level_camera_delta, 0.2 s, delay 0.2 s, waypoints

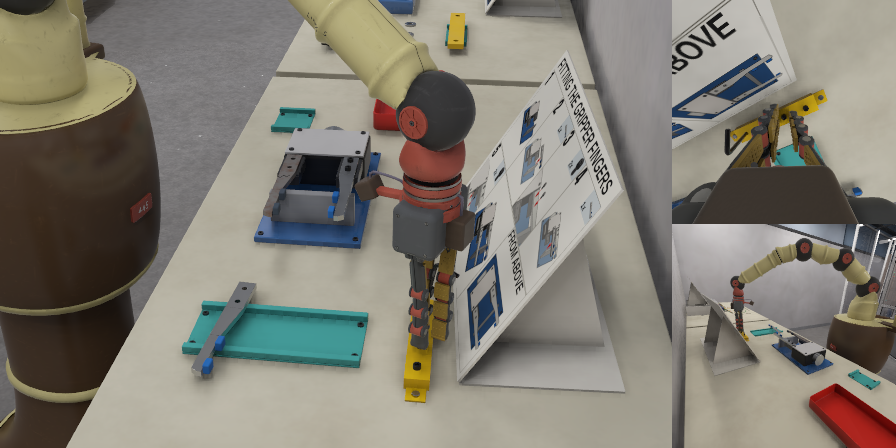R 99 643 861, 0 100 0, -52 0 -85, 16. Base. Camera 691, -1 50 86, 100 1 0

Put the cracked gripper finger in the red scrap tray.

R472443512501518501500 B500499500
